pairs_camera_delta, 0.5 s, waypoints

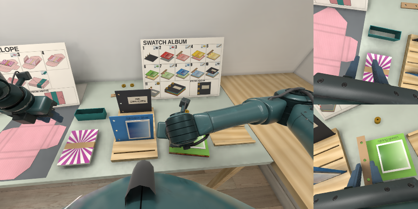R 61 106 488, 3 25 97, 100 6 -5, 23. L -362 51 456, -3 45 89, 100 -2 4, 34. Base. Head -5 45. Camera 491, 0 -71 -71

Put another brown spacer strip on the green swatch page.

R: position x=+1 y=+6 z=+5 rotation rx=-0.3 ry=+0.7 rz=+0.4 grip=-23 | L: position x=+0 y=+0 z=+0 | base forward=+0 left=+0 turn_left=+0.0 | head pan=+0.1 tilt=+0.0
